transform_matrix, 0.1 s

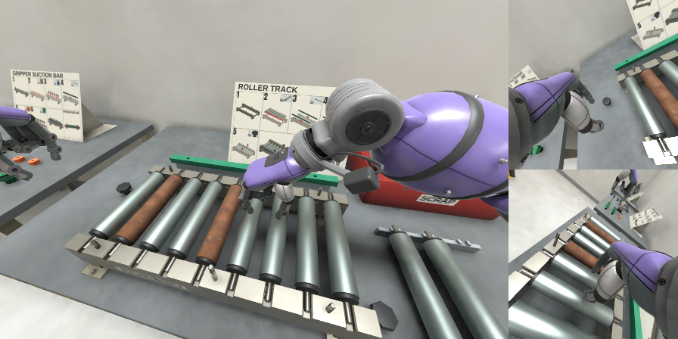R 410 -19 932, 0 0 -100, 22 98 0, 26, tips 15 18 124, 15 75 125, 6 44 74, -10 40 66. L 458 405 1012, 0 0 -100, -100 0 0, 26, tips 15 -18 124, 15 -76 125, 7 -43 74, -10 -40 66. Base. Head 0 39. Camera 202 0 1203, 78 0 -63, 0 -100 0
right matrix: -0.975 0.222 -0.005 0.410 0.222 0.975 0.001 -0.019 0.005 0.000 -1.000 0.932; gripper: 0.026; thumb: 0.015 0.018 0.124; index: 0.015 0.075 0.125; middle: 0.006 0.044 0.074; ring: -0.010 0.040 0.066
left matrix: -0.001 -1.000 -0.002 0.458 -1.000 0.001 0.000 0.405 0.000 0.002 -1.000 1.012; gripper: 0.026; thumb: 0.015 -0.018 0.124; index: 0.015 -0.076 0.125; middle: 0.007 -0.043 0.074; ring: -0.010 -0.040 0.066
base: 0.000 0.000 0.000
head: 0.001 0.678

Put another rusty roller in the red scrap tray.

right matrix: -0.975 0.223 -0.004 0.416 0.223 0.975 0.002 0.007 0.004 0.001 -1.000 0.932; gripper: 0.027
left matrix: -0.002 -1.000 -0.002 0.458 -1.000 0.002 -0.001 0.404 0.001 0.002 -1.000 1.011
